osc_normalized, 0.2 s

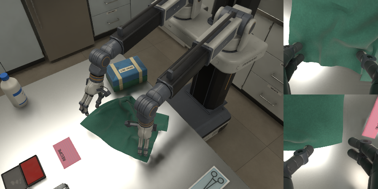R 793 83 949, 39 14 -91, 85 33 41, 61, tips 0 -40 145, 12 38 146, -12 38 147. L 672 335 905, 0 0 -100, -72 -69 0, 95, tips 0 55 147, 12 -57 148, -12 -57 148. Camera 963 734 1810, -36 -53 -77, -82 57 0

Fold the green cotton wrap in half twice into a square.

[0.000, 0.000, 0.000, 0.000, 0.000, 0.000, 0.03, 0.000, 0.000, 0.000, 0.000, 0.000, 0.000, 0.000, 0.000, 0.000, 0.042, 0.041, 0.004, 0.000, 0.000, 0.000, -0.52, 0.000, 0.038, -0.012, 0.000, -0.023, -0.012, 0.000, -0.023, -0.012]
